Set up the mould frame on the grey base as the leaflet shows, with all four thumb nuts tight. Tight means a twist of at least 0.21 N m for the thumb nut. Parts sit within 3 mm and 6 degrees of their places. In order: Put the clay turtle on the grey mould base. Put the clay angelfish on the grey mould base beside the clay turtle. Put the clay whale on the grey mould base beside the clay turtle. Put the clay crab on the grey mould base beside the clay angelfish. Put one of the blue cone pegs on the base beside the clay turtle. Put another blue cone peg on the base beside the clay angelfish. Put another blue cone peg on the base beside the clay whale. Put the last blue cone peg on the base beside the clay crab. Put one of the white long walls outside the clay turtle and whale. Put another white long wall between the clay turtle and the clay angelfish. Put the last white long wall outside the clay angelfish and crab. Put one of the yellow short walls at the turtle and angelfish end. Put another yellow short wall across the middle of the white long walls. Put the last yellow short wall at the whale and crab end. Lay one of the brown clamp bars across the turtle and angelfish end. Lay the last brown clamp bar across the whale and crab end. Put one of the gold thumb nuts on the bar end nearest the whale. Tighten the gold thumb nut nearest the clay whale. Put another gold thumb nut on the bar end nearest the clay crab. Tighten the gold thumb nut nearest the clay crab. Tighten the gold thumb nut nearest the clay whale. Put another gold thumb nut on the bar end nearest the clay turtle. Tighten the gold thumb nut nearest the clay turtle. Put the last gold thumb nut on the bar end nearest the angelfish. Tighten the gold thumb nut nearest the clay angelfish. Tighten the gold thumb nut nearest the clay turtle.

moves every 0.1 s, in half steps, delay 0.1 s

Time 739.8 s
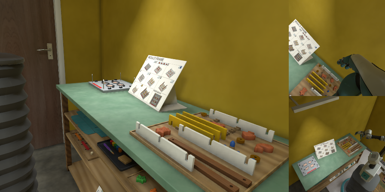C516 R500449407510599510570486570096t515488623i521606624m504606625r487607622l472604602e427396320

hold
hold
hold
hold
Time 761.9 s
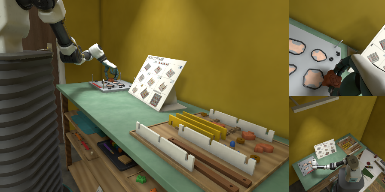C516 R442570596500600500595500532031t515523624i523568625m506569626r490543556l478542551e404524508

R485516533502462500500
R488528526500470500500
R491534518500480500500
R493526507
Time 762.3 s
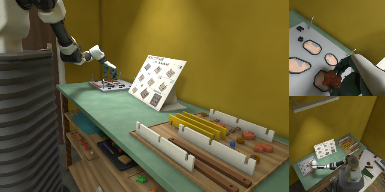C516 R439574602500600500584500554031t515523624i523568625m506569626r490543556l478542551e405523509

hold
R498500498502500500500
hold
hold
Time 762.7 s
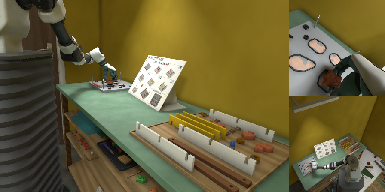C516 R439576602500600500583500555031t515523624i523568625m506569626r490543556l478542551e404523509

hold
hold
R498500500
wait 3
R501510504500496498500
